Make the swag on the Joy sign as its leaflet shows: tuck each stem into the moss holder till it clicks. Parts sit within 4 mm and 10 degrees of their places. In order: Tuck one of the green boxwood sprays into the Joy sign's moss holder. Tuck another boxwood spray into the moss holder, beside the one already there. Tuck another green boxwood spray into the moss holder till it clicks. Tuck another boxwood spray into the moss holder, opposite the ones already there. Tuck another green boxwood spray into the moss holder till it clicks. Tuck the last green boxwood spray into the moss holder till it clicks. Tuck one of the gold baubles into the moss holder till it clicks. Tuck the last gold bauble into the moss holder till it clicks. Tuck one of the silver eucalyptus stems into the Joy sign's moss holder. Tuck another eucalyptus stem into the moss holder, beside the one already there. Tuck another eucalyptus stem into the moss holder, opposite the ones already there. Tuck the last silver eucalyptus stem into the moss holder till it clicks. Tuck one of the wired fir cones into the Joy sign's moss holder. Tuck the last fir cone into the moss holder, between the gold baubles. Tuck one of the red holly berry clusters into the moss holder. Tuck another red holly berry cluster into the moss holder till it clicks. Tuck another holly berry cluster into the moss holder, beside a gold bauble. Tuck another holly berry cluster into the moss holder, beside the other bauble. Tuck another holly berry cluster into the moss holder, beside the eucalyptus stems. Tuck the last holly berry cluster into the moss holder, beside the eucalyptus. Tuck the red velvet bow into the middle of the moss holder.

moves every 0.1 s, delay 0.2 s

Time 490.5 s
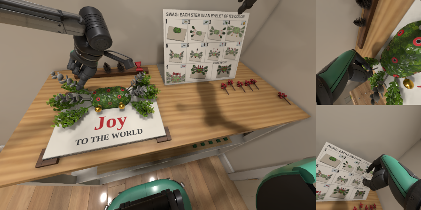C552 R555508345505587550509450586011t515529624i515565625m506544574r490540566l479539559e621516267 L435569321448572454535470412000t515462624i516447626m507456568r490459560l479460555e413498263 E486536

hold
hold
hold
hold
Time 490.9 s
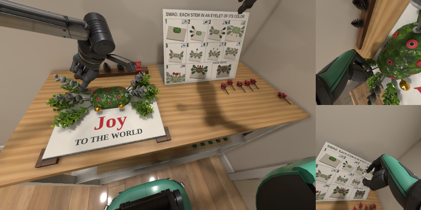C552 R555508345505587550509450586011t515529624i515565625m506544574r490540566l479539559e621516267 L436569321448572455535470411000t515462624i516447626m507456568r490459560l479460555e414498264 E486536

L501499500499501500500
L501499500498503499500
L502501499
L503502499
hold
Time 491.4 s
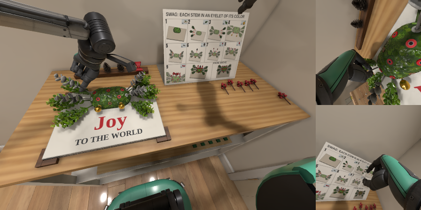C552 R555508345505587550510450586011t515529624i515565625m506544574r490540566l479539559e621516267 L436569321447572455533468411000t515462624i516447626m507456568r490459560l479460555e413498264 E486536

hold
hold
hold
hold
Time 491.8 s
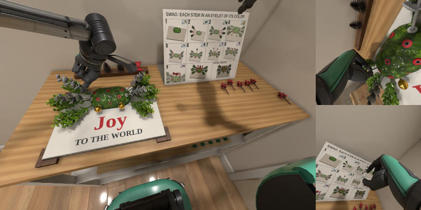C552 R555508345505587550510450586011t515529624i515565625m506544574r490540566l479539559e621516267 L437570321447572455533468411000t515462624i516447626m507456568r490459560l479460555e414498264 E486536

L501500500
L502501500
hold
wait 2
L503502499t500492498i501508498m500500499r500499499l500500499
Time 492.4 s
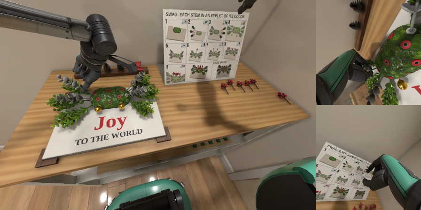C552 R555508345505587550510450586011t515529624i515565625m506544574r490540566l479539559e621516267 L437570321447572455533468411000t515462624i516447626m507456568r490459560l479460555e414498264 E486536

L505504499i501509497m500500498r500499498l500500498
L506504499m500500497r500499498
L505503499t501491497r500499498l500499498
L504502499
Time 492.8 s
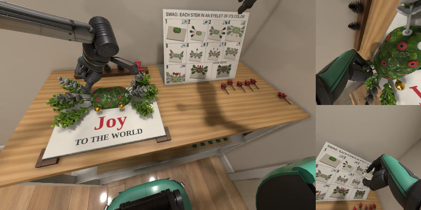C552 R555508345505587550510450586011t515529624i515565625m506544574r490540566l479539559e621516267 L439572321447572455533468411000t514463625i517449625m507456565r490458558l478459553e415499265 E486536

L503502499
L502501499
hold
hold
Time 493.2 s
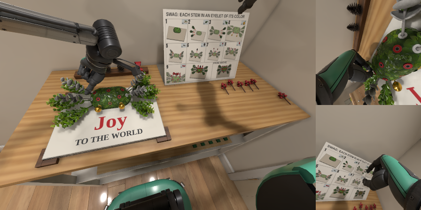C552 R555508345505587550510450586011t515529624i515565625m506544574r490540566l479539559e621516267 L440572321447572455533468411000t514463624i517449625m507456565r490457557l478459552e416499266 E486536

Lt503490497i501506498m500499499r500500499
hold
hold
L501500499
L502501499
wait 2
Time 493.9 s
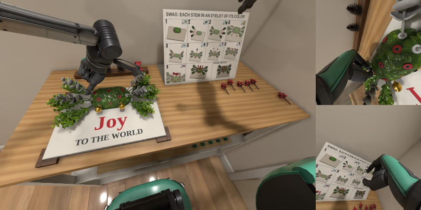C552 R555508345505587550509450586011t515529624i515565625m506544574r490540566l479539559e621516267 L440572321447572455533468411000t514463624i517449625m507455564r490458557l478459552e416499266 E486536

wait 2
Lt503493498i501505499
L500499499t501498500i500501500
Lt500501500i500499500
L500500500t500502500
Lt500502500i500499500
